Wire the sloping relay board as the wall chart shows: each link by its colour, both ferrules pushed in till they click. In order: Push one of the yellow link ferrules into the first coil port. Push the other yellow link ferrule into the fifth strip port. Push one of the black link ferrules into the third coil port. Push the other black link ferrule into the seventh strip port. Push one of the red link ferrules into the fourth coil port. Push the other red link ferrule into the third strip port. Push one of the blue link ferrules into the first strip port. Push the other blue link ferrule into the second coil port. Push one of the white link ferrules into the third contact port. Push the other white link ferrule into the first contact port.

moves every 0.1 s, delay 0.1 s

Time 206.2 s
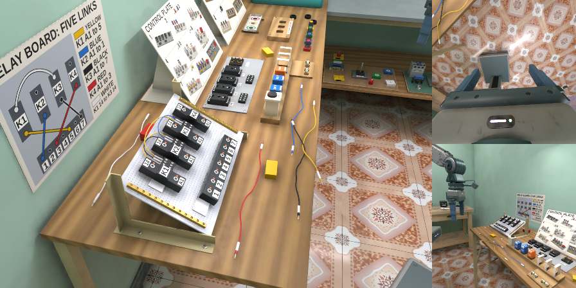C540 R637610484500600500569500573110e666519408

hold
B505500505
B517500519
B533501538
R497501501 B547502555
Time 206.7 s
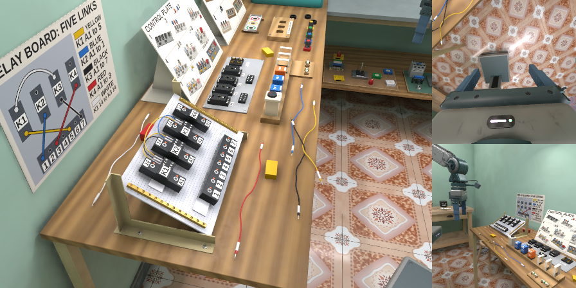C540 R631609485500600500566500575110e663519409

R497501500 B555503564
B556503564
B551503558
B540502545
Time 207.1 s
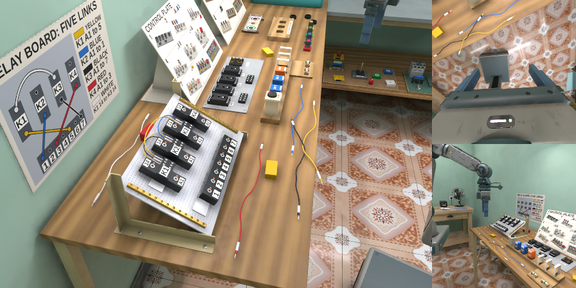C540 R594610488500600500552500585110e642519417

B524501527
hold
R504499500
R502499501
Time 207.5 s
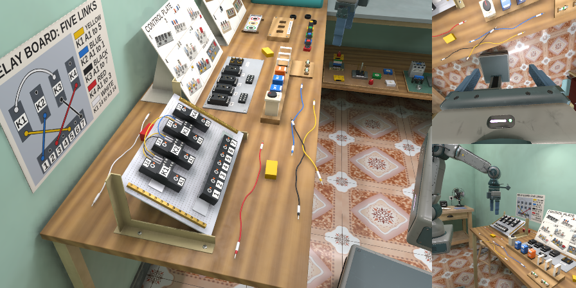C540 R580610486500600500546500589110e629519421

hold
hold
hold
R499510504500499497460
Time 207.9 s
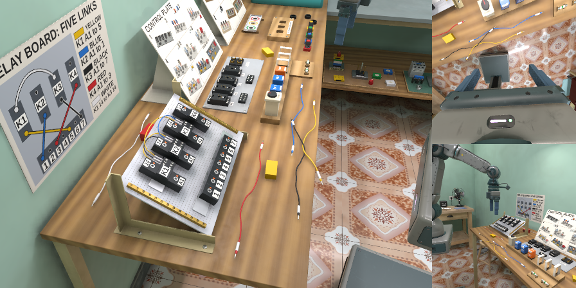C540 R581610487500600500546500589110e630519421

R498521509501496493460
R496529512505490487460
R496531512509484483466
R496530511512480482500
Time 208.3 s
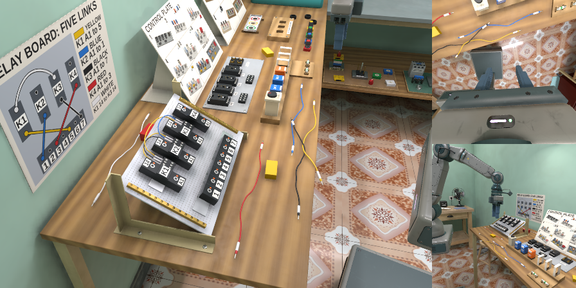C540 R580618491513599505537491593038e623522425

R497528511513477482500
R498526511513475482500
R497526511512474483500
R497528511509473483500
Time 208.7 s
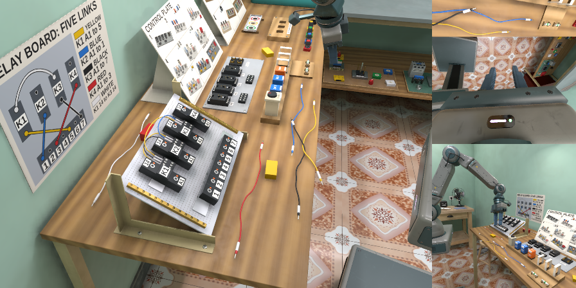C540 R579630495532590530499469595036e612526427

R498529512507472483500
R498530512505472484500
R498530513503471484500
R498531513501471484500
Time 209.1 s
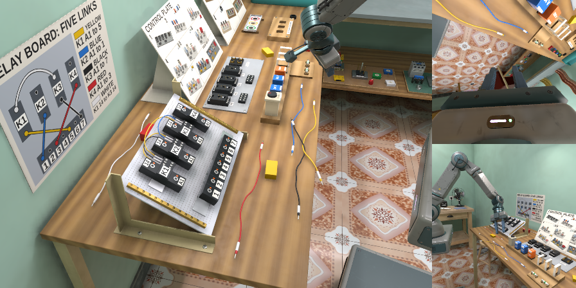C540 R578642500536578551455466583036e600531427

R497533513499471484500
R497535513497472484500
R498536514495473485500
R499537514495479486500
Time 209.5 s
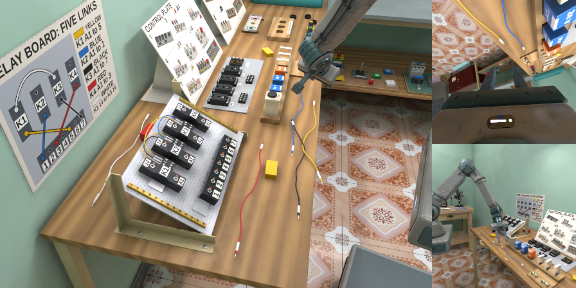C540 R576657506529572563419483557036e589539430

R499536513496486489500
R499531510498493492500
R501523507499497495500
R502513504
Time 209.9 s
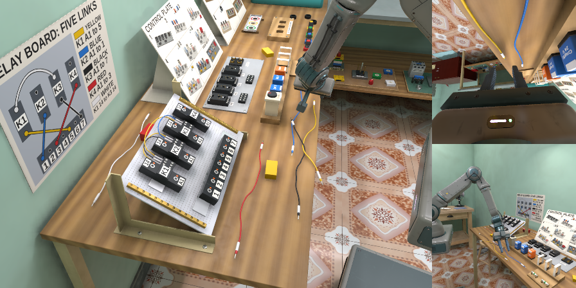C540 R576669511528571565409498542036e580550435

R500505502500500499500
hold
hold
hold
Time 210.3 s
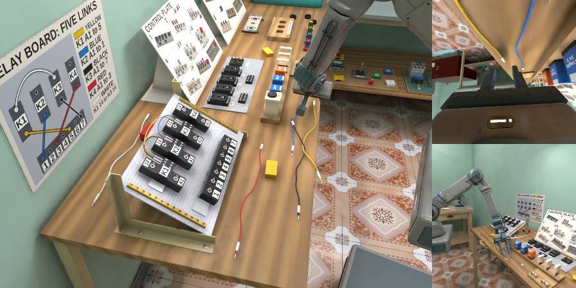C540 R576673512530570565409500541036e578554437

hold
hold
R501499500
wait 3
R502507504500500500484
R504513507
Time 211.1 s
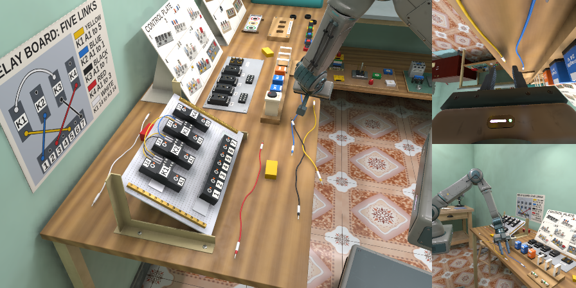C540 R576673512530570565409500541036e578554437

R505515507
R503513504
R502510502
R500507501
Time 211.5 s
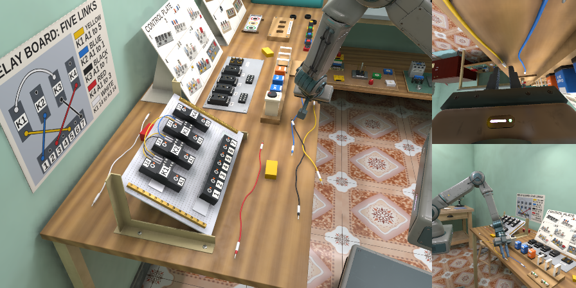C540 R578678514530570565409501541020e575558439

hold
hold
hold
R500501500500499500480
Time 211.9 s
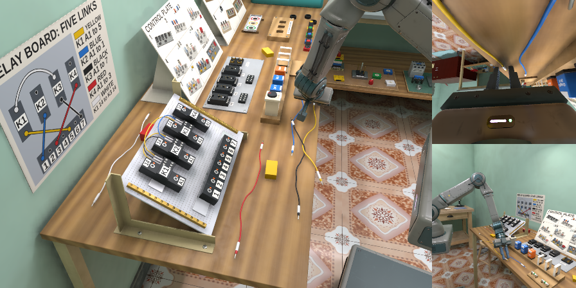C540 R578680514530570565409500541020e574560439

hold
hold
hold
hold
